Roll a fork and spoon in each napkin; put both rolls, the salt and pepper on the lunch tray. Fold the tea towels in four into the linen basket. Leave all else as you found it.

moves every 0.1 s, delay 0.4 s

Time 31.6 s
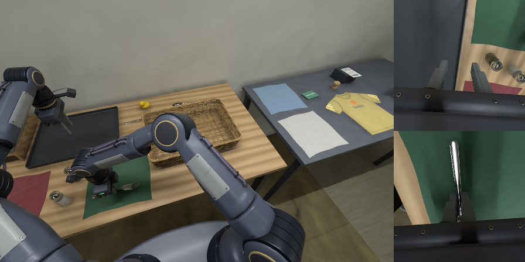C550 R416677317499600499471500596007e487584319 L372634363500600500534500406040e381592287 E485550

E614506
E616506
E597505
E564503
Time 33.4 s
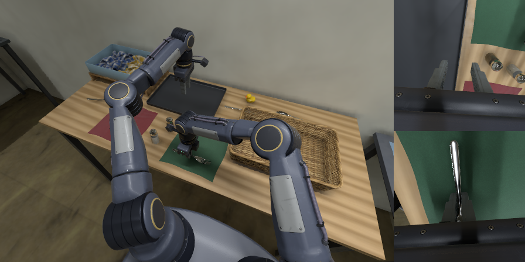C552 R491678352500600500539500592018e546585308 L487634414501600500466500406040e445591350 E525552

hold
R501499499500500501511
hold
hold
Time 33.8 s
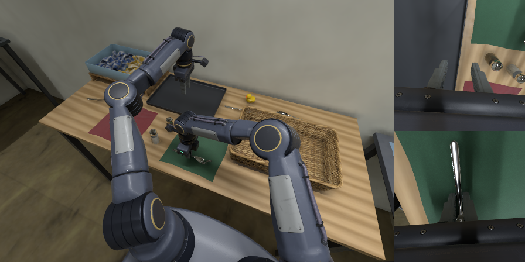C552 R491678352500600500539500592011e546585308 L487634414501600500466500406040e445591350 E525552

hold
hold
hold
hold
hold
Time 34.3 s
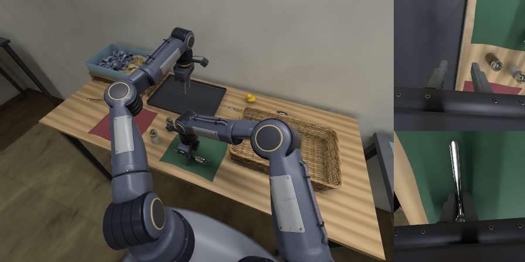C552 R491678352499600500539501592022e546585308 L487634414501600500466500406040e445591350 E525552

R500484498
R503470498500501500503
R513469498500506500500e514483494
R525474498500512500505e521483494
R531478498500514500500e523482492
R532477498500515500503e523482491
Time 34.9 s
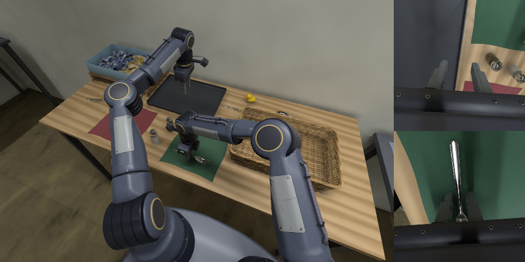C552 R491676352499600500540501592022e547583307 L487634414501600500466500406040e445591350 E525552

R531477498500515500500
R530477498500515500500
R531478498500515499500
R531478498500514499505
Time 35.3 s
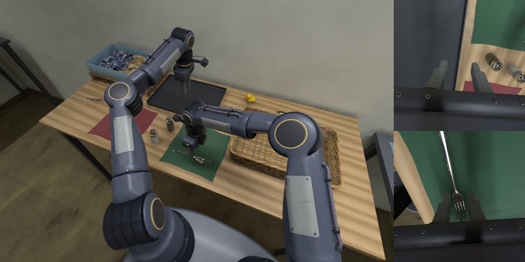C552 R499664352499600500552500585027e555575304 L487634414501600500466500406040e445591350 E525552

R532477498500515500500
R529478498500514500500
R518486498499508500500
hold
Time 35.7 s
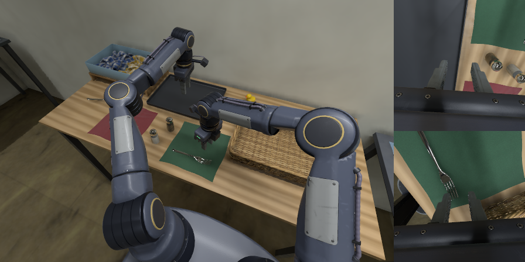C552 R514653351500600500572500570035e566565297 L487634415501600500466500406040e444591350 E525552

R501500499500500500500
R500499499
R503499498500501500500 L502499498
R512499499500507500500 L507500497500501500500
